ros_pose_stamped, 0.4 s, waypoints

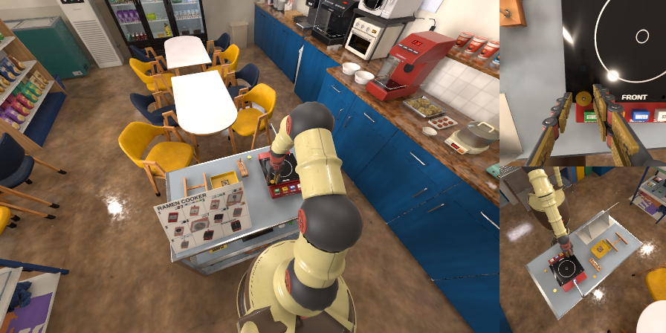R 551 -154 102, 0 0 -100, -6 -100 0, 36. Base. Head -19 53. Camera 50 165 1014, 57 -20 -80, -33 -95 0
pose: {position: {x: 0.5505, y: -0.1535, z: 0.1016}, orientation: {x: -1.000, y: 0.030, z: 0.000, w: 0.001}}
gripper: {position: 0.0363}
base: {forward: 0.0000, left: 0.0000, turn_left: 0.000}
head: {pan: -0.332, tilt: 0.923}

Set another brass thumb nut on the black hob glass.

pose: {position: {x: 0.5600, y: -0.1722, z: 0.1324}, orientation: {x: -0.997, y: -0.083, z: -0.001, w: 0.001}}
gripper: {position: 0.0435}
base: {forward: 0.0000, left: -0.0001, turn_left: 0.000}
